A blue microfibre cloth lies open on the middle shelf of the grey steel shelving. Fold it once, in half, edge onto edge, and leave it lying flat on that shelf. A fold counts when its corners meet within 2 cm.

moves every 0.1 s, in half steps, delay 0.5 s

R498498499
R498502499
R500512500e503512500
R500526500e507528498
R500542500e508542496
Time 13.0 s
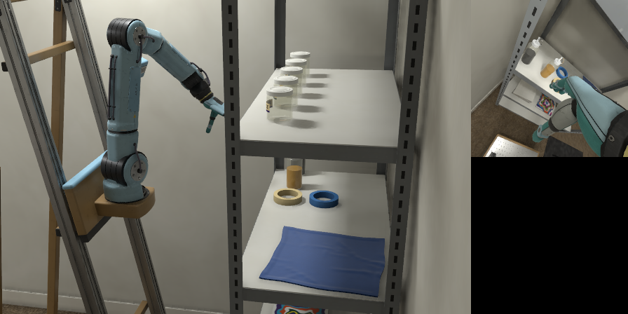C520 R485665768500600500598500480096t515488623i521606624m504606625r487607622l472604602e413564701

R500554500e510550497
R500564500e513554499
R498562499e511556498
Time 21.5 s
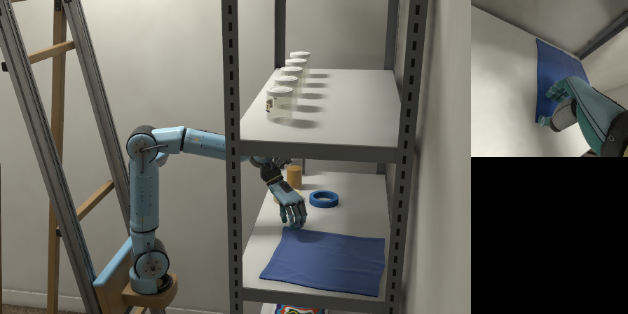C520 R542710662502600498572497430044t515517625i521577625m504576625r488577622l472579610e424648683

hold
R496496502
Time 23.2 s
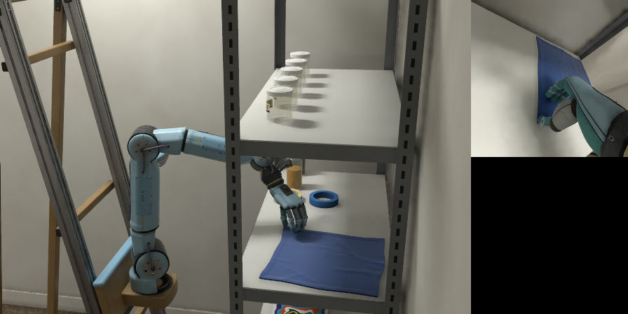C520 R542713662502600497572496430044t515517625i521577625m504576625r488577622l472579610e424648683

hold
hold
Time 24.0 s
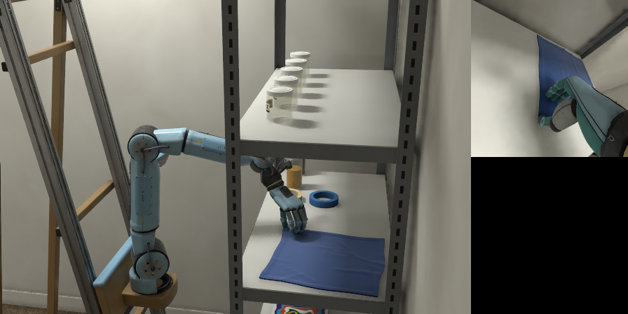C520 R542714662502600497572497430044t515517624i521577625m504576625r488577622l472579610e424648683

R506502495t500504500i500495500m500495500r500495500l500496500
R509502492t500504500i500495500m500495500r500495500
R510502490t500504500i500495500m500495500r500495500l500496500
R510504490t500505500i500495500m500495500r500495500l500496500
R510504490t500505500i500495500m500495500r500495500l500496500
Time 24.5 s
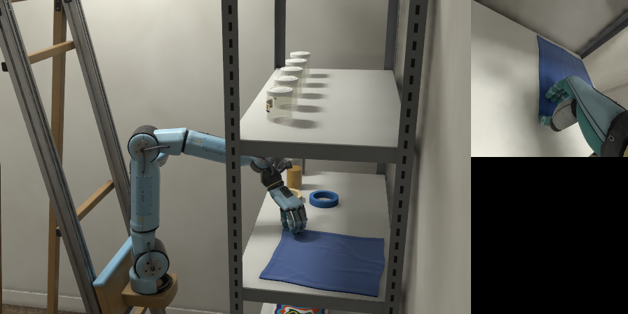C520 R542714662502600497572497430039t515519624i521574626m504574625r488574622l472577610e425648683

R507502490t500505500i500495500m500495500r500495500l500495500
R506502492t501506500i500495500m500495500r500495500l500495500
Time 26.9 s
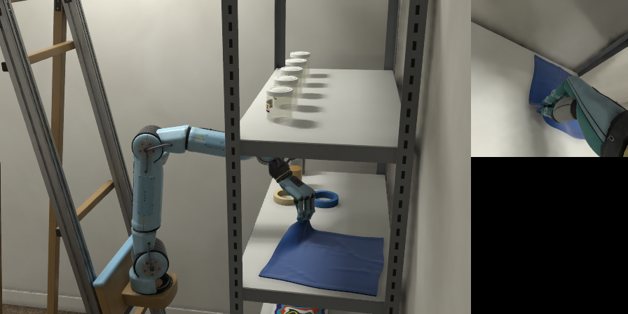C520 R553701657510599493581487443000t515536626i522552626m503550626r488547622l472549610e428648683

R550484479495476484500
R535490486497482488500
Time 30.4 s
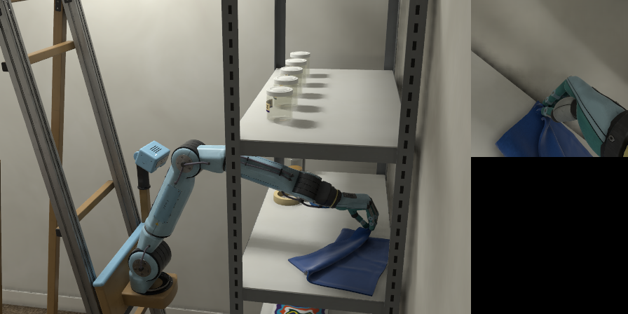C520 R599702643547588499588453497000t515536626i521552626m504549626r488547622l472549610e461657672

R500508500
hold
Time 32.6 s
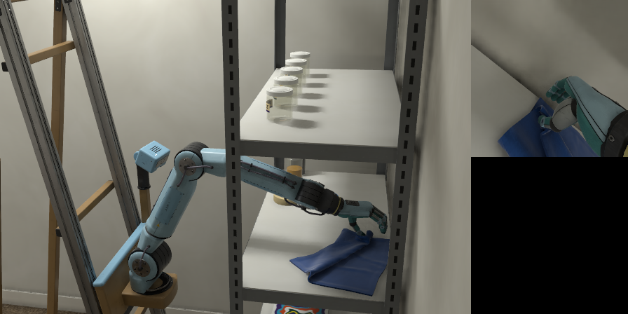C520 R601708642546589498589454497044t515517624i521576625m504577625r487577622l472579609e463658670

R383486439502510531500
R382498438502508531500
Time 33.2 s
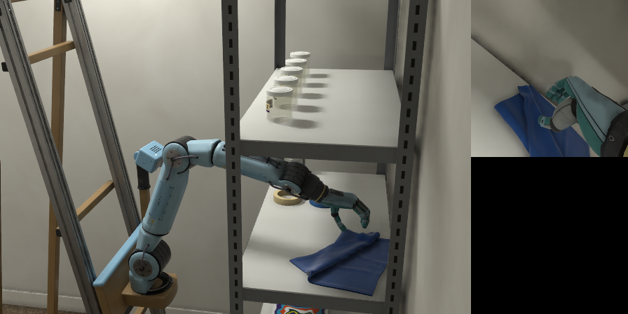C520 R582698632532595497594467493044t515517625i521576625m504577625r487577622l472579609e454654674

R410542454503504520500
R430542466502504514500
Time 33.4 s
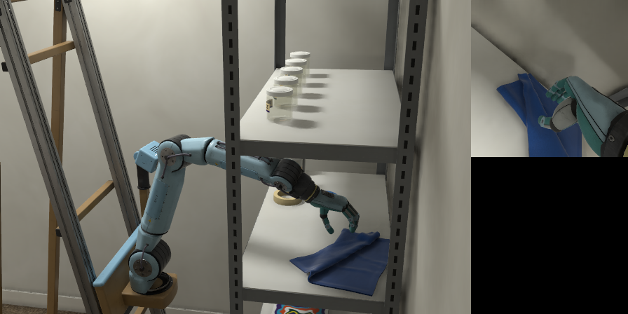C520 R572698627524597497597476490044t515517625i521576625m504577625r487577622l472579609e450653674

R449536478501502508500
R469526488
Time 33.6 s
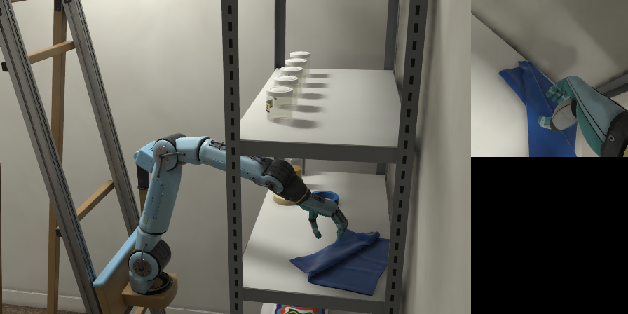C520 R562700622516599497598484488044t515517625i521576625m504577625r487577622l472579609e447652674

R485516494
R492506497499500502500
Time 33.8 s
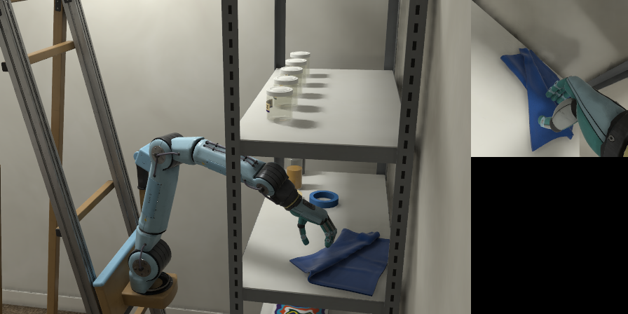C520 R553704617509600498599491486044t515517625i521576625m504577625r487577622l472579609e444651674

R496500499
hold
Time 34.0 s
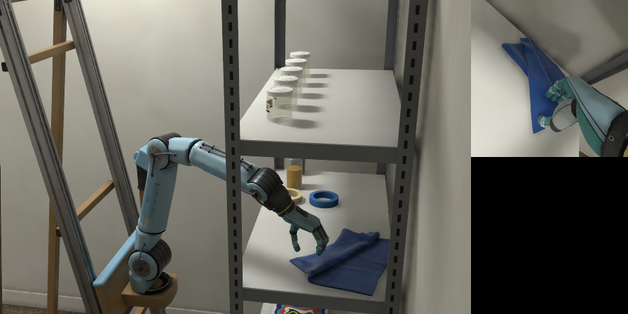C520 R548707614505600499599495485044t515517625i521576625m504577625r487577622l472579609e442651674

hold
R499498502
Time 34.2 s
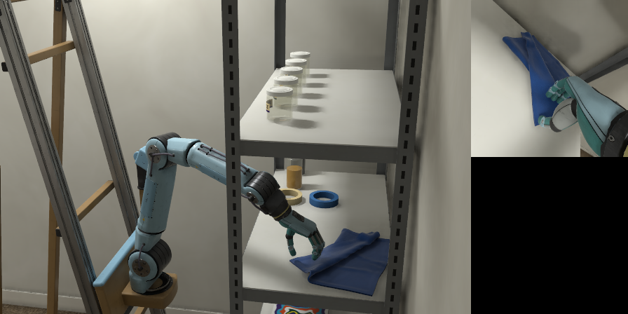C520 R545710613504600499599496485044t515517625i521576625m504577625r487577622l472579609e441650674

R500502503
R499506504502500501500
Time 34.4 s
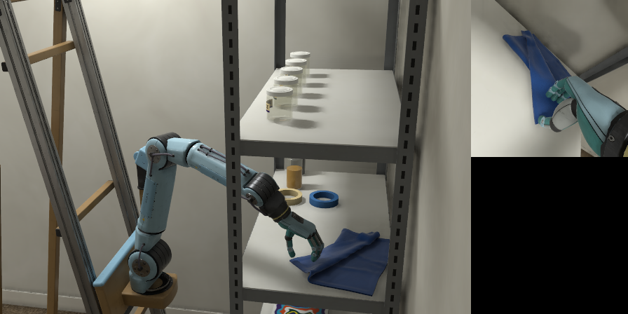C520 R545710613504600499599496485044t515517625i521576625m504577625r487577622l472579609e441650674

R501510506
R499510504
R499510504
R499510502
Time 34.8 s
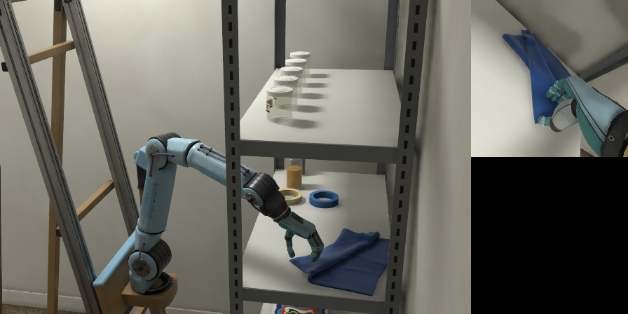C520 R545710613503600499599496485044t515517625i521576625m504577625r487577622l472579609e441650674

R499510502
R497510500
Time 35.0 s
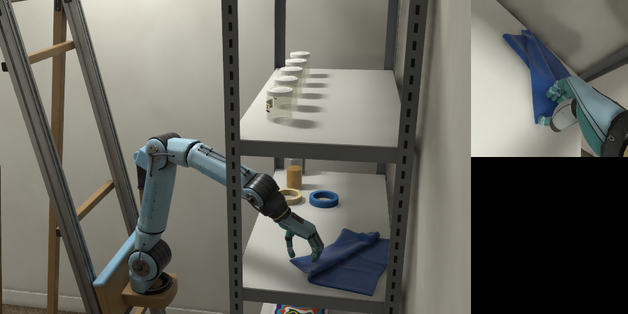C520 R545711613503600499599497485044t515517625i521576625m504577625r487577622l472579609e441650674

R497510500
hold
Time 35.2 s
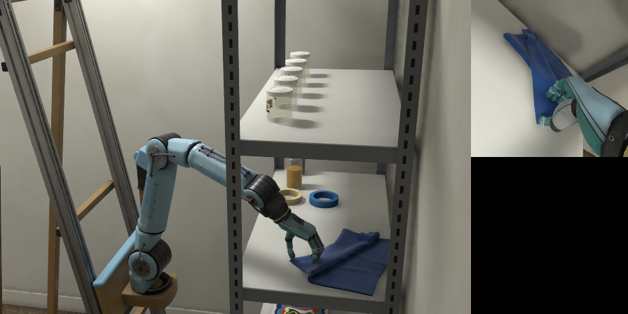C520 R545712613503600499599497485044t515517625i521576625m504577625r487577622l472579609e442651674

R499498502
hold
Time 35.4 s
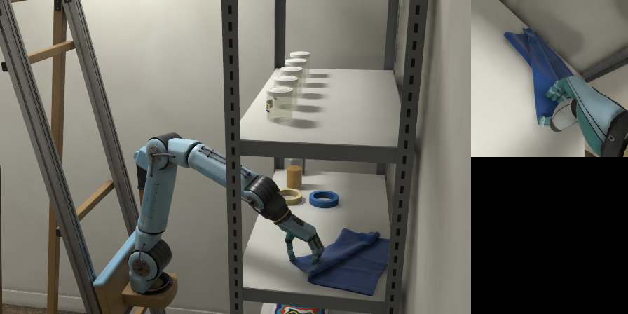C520 R545713613503600499599497485044t515517625i521576625m504577625r487577622l472579609e442651674

hold
hold
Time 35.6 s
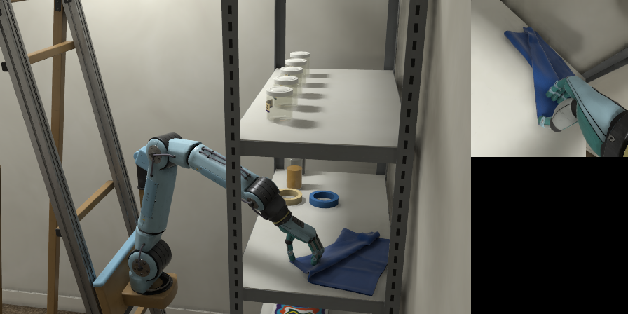C520 R545714613503600499599497485044t515517625i521576625m504577625r487577622l472579609e442651674

hold
hold
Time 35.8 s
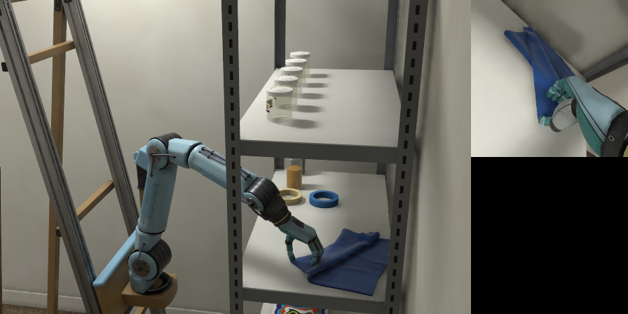C520 R545714613503600499599497485044t515518624i521577625m504577625r487577622l472579609e442651674

Rt500502500i500498500m500498500r500498500l500498500
R500500500t500505500i500495500m500495500r500495500l500495500
R503502500l500495500
R506502499t500505500i500496500m500495500r500495500l500495500
R510502500t500504500i500496500m500495500r500495500l500495500
R513502499t500504500i500496500m500495500r500495500l500495500
R513502499t500505500i500496500m500495500r500495500l500495500
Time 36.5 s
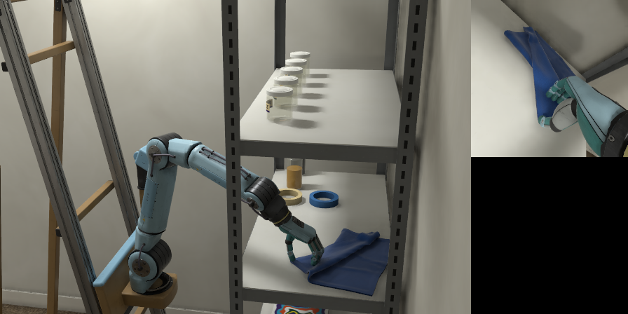C520 R545714613503600499599497485044t515517624i521576625m504576625r487576622l472579609e442651674

R513502499t500505500i500496500m500495500r500495500l500495500
R513502499t500506500i500496500m500495500r500495500l500495500
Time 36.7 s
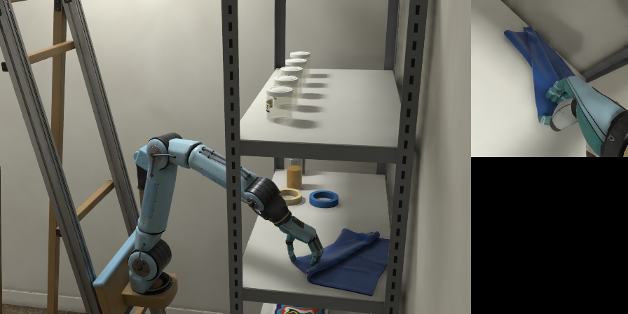C520 R545714613503600499599497485038t515520624i521573625m504573625r487573621l472575609e442651673

R513502499t500506500i500496500m500495500r500495500l500495500
R510502500t500506499i500496500m500496500r500495500l501495500
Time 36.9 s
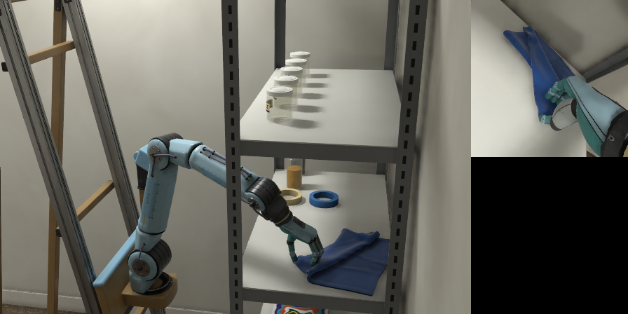C520 R546714613503600499599497485034t515521625i521571625m504570625r487570622l472572609e443651673

Rt500506499i500496500m500496500r500495500l501495500
Rt500505500i500496500m500496500r500495500l500495500
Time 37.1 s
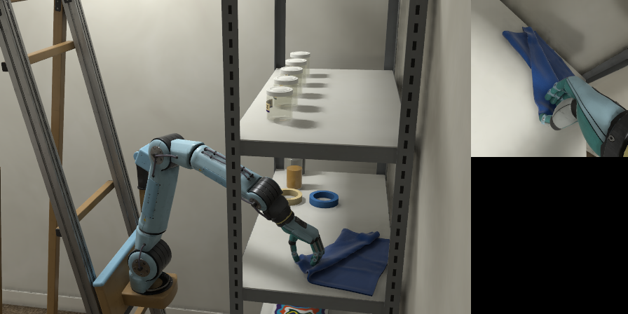C520 R547714613502600499599497485030t515522625i521568625m504568625r487568621l472570609e444651673

R500502500i500496500m500496500r500495500l500495500
Rt501504500i500496500m500496500r500495500l500495500
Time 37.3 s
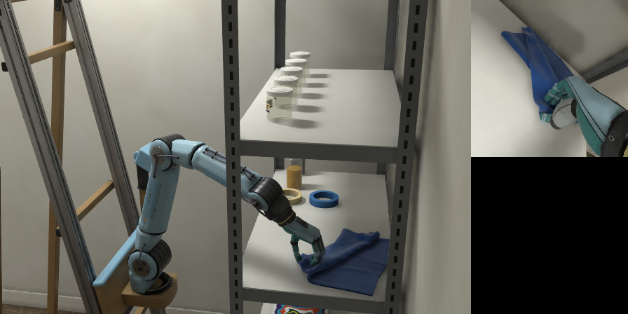C520 R548714613503600499599497485025t515525625i521566625m504564625r487564622l472567609e445651673

Rt501505500i500496500m500496500r500495500l500495500
Rt500505500i500496500m500496500r500495500l500495500
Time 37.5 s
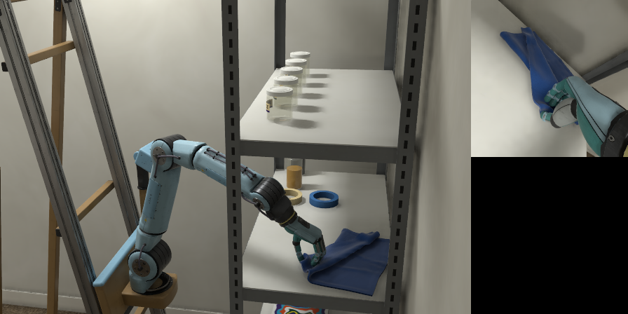C520 R549714613502600500599497485018t515529625i521562625m504560625r487561622l472563609e446652672

Rt500505500i500496500m500495500r500495500l500495500
Rt500506500i500495500m500495500r500496500l500495500
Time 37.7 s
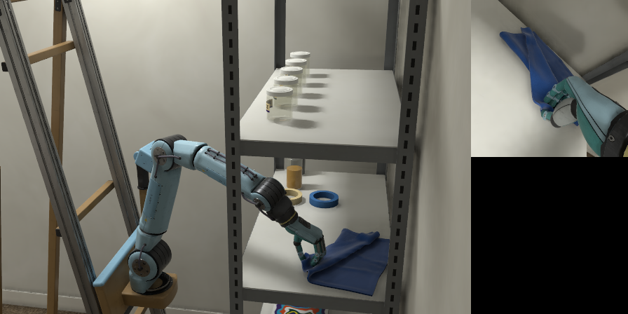C520 R550714613503600500599497485012t514532624i521560625m504558625r487557622l473560609e446652672

Rt500502500i500494500m500494500
R499504502t500502499i500493499m501494499
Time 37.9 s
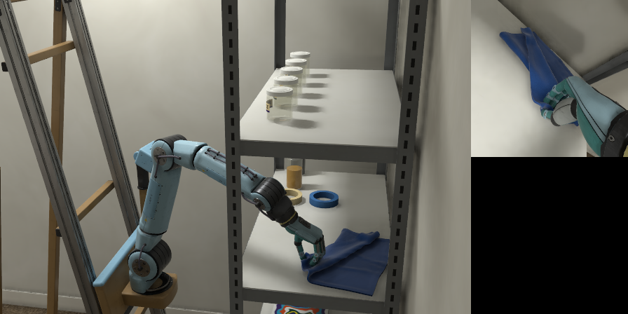C520 R550714613503600499599497485008t515533624i521557625m504556625r487554622l472557609e446652672

R499496502t500506499i500495499m501497499
R500492500501502498500t501512497i499495498m501497498
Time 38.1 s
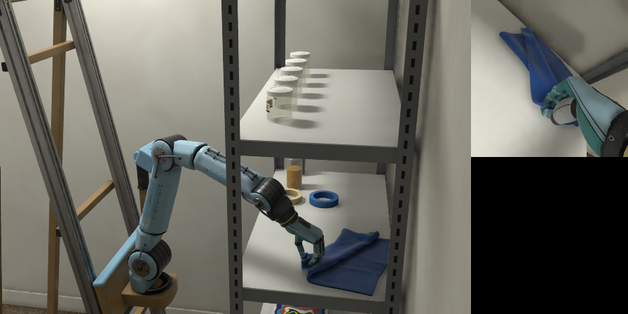C520 R550714613503600499599497485004t515535625i521556625m504554625r487551622l472553609e446652672

R502482497501506496500t501517496i499494498m500497498
R506464492500512493500t501519494i499492497m500495497
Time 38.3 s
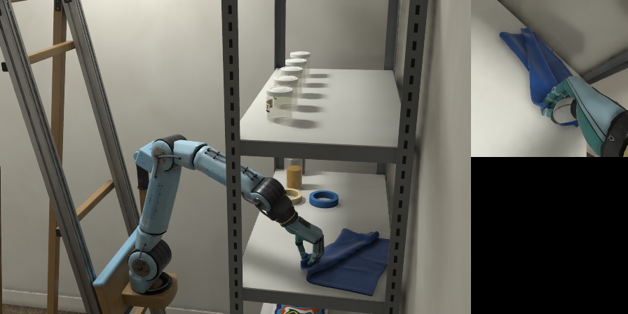C520 R550714613503600499599497485003t515535625i521555626m503552626r487548622l472550609e446652672

R511446488497516490500
R516440485497524488500t502518494i499491496m501494497
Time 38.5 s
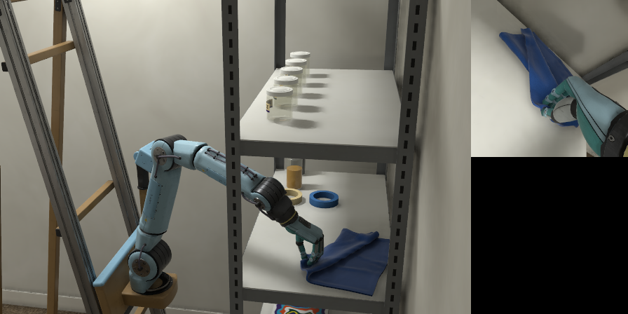C520 R550714613503600499599497485002t515534626i521553626m503550626r487547622l472549609e446652672

R520442483496530485500
R521450481495534484500
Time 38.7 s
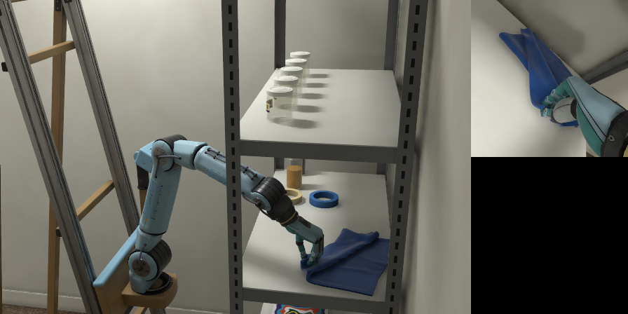C520 R550714613503600500599497484002t515534626i521552626m504551626r487547622l472549609e446652672

R523458479493536482500
R525464479492536484500i499490497
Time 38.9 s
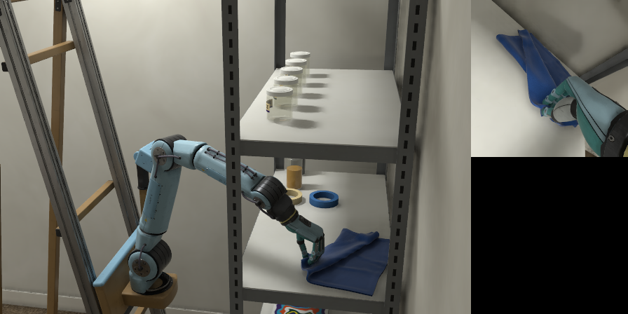C520 R550713612504600500598496483001t515536626i521553626m504551627r487547622l472548609e446652672

R527468477492536484500
R531470475489536485500
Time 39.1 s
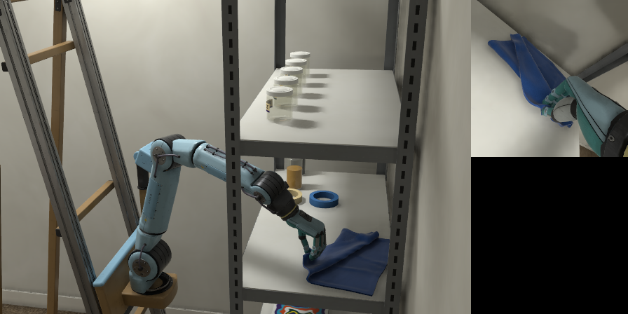C520 R552707611507600499597492476001t514536626i521553626m504552627r487547622l472548609e445651673

R533472472489536485500
R535476473489534485500
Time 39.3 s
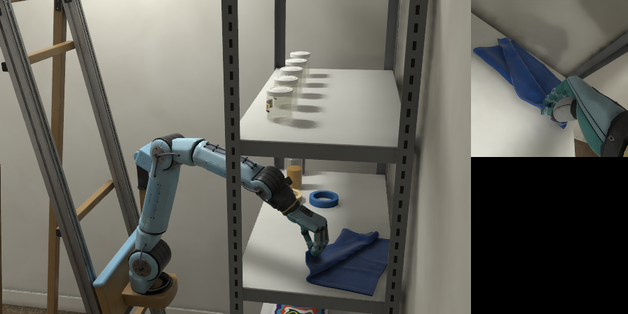C520 R554703609512599497594488467001t514537625i521553626m504552627r487547622l472548609e445651674

R533478475489532487500
R528482479491526488500
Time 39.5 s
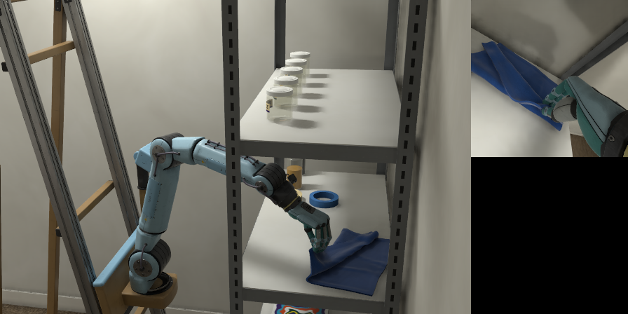C520 R556700607516599493589483458001t514537625i521553626m504552627r487547622l472548609e445651675

R523488482493520492500
R514490488495512494500
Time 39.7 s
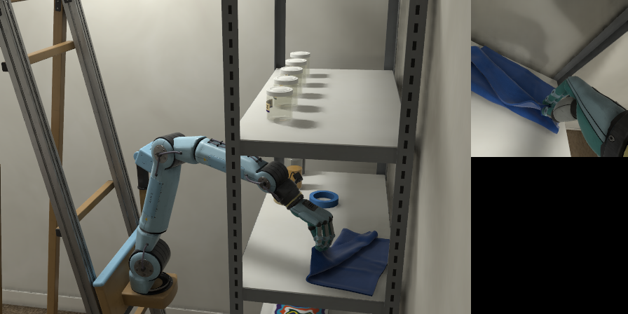C520 R558698605518598490585479451001t514537625i521553626m504552627r487547622l472548609e446651676

hold
hold
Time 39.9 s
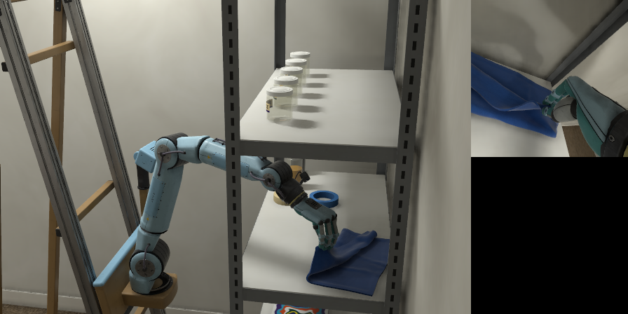C520 R562696602522596484577473442001t514537625i521553626m504552627r487547622l472548609e449652677

hold
hold
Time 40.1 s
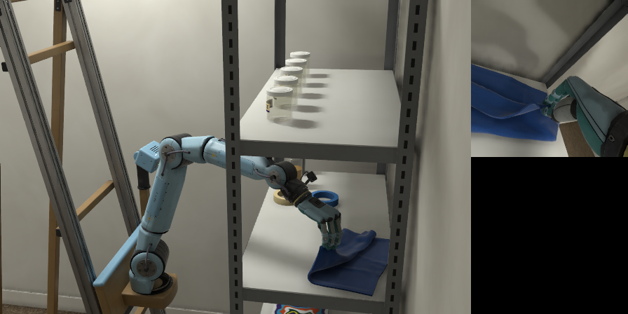C520 R564694600523595481572470437001t514537625i521553626m504552627r487547622l472548609e452653679

R502500497497508500500
R509504492494514498500
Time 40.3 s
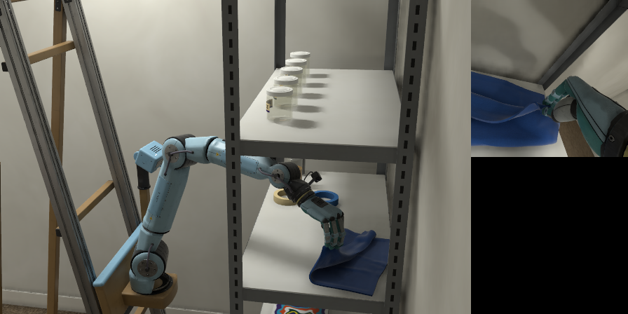C520 R567694598524594477567467434001t514537625i521553626m504552627r487547622l472548609e454653680

R522514484492522494500
R531524475489526492500
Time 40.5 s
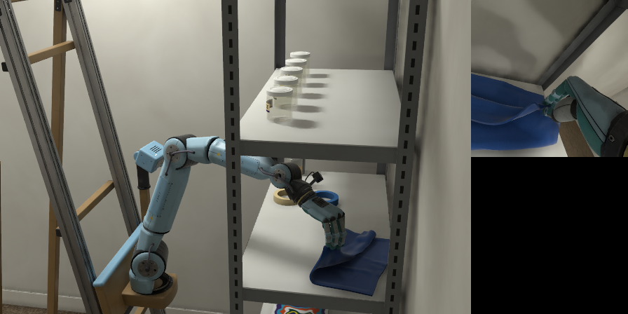C520 R567693598525594477567466434001t514537625i521553626m504552627r487547622l472548609e454654680

R542536466487530491500
R548548461487530491500
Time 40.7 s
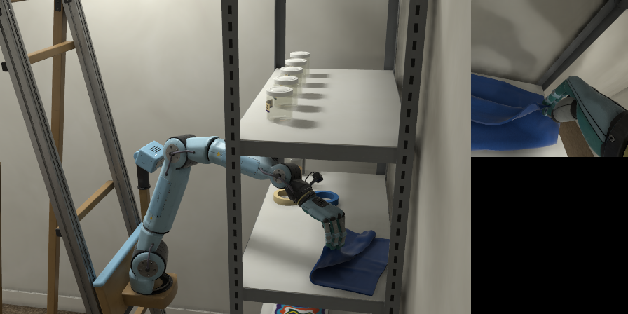C520 R567693598525594476566466434001t514537625i521553626m504552627r487547622l472548609e454654680

R548552461489526492500
R540550465491520496500
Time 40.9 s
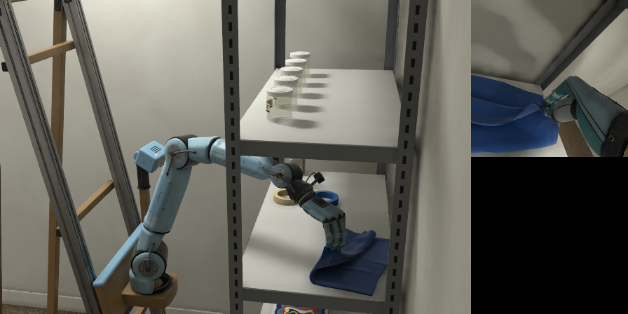C520 R568694597524594475564465432001t514537625i521553626m504552627r487547622l472548609e456654681

R532540474492514497500
R521530481495510496500
